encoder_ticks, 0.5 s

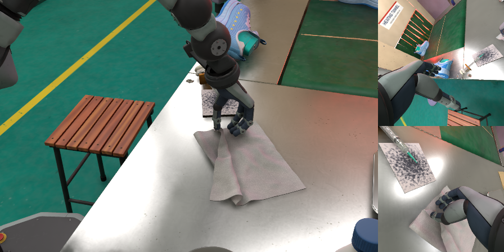R joints 131 -8 -34 106 -32 -10 6, 484 -313 23, -33 5 -94, 93 -13 -34, 19, tips 12 24 105, 18 55 106, 3 55 105, -11 56 102. L joints 160 -5 60 105 51 -23 20, 434 -49 235, 0 0 -100, -100 0 0, 81, tips 13 10 103, 18 -89 104, 3 -89 105, -11 -90 102. Torso joints 630. Camera 130 -946 543, 32 75 -58, 90 -43 -5
3536,1960,1659,3258,1683,1934,2113,19,12,24,105,18,55,106,3,55,105,-11,56,102,3863,1993,2734,3244,2625,1781,2270,81,13,10,103,18,-89,104,3,-89,105,-11,-90,102,630

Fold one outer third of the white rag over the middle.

3570,1950,1652,3322,1685,2085,2085,19,12,23,104,18,55,106,3,56,106,-10,55,102,3863,1993,2734,3245,2625,1782,2271,81,13,10,103,18,-89,104,3,-89,105,-11,-90,102,631
